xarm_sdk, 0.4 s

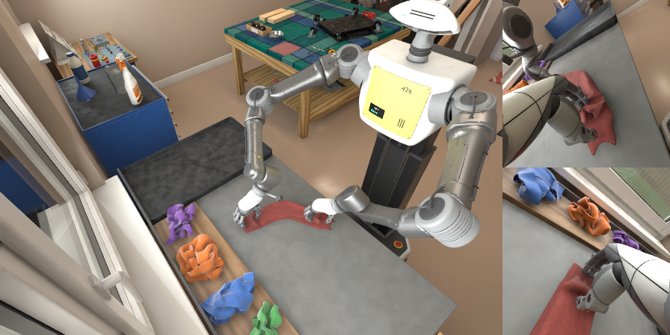R 677 -161 21, 0 0 -100, 99 -17 0, 49, tips 13 18 134, 25 83 135, 7 83 135, -11 83 131. L 443 12 24, -1 0 -100, -46 89 0, 49, tips 13 -18 134, 25 -84 135, 6 -83 135, -11 -82 132. Base. Camera 1027 449 1061, -37 -59 -72, -81 59 -7
right.set_servo_cartesian([677.3, -161.3, 21.1, -179.7, -0.2, 80.4])
right.set_gripper_position(401)
right.move_thumb(13.2, 17.7, 133.8)
right.move_index(24.8, 82.9, 135.3)
right.move_middle(6.7, 82.7, 134.9)
right.move_ring(-11.2, 83.3, 131.3)
left.set_servo_cartesian([443.5, 12.3, 24.4, 179.9, -0.3, -152.6])
left.set_gripper_position(405)
left.move_thumb(13.3, -18.2, 133.9)
left.move_index(24.8, -84.2, 135.5)
left.move_middle(6.4, -83.5, 135.2)
left.move_ring(-11.2, -82.2, 131.7)
base.move(0.0, 0.0, 0.0)

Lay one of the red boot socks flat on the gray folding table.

right.set_servo_cartesian([683.5, -161.9, 22.3, -179.8, -0.3, 80.4])
right.set_gripper_position(389)
right.move_thumb(12.9, 18.0, 133.8)
right.move_index(24.8, 82.8, 135.2)
right.move_middle(6.6, 82.3, 135.2)
right.move_ring(-11.2, 83.3, 131.6)
left.set_servo_cartesian([441.1, 18.1, 24.3, 179.8, -0.3, -152.6])
left.set_gripper_position(395)
left.move_thumb(13.4, -18.5, 134.0)
left.move_index(24.6, -82.8, 135.3)
left.move_middle(6.3, -83.3, 135.3)
left.move_ring(-11.2, -82.8, 131.8)
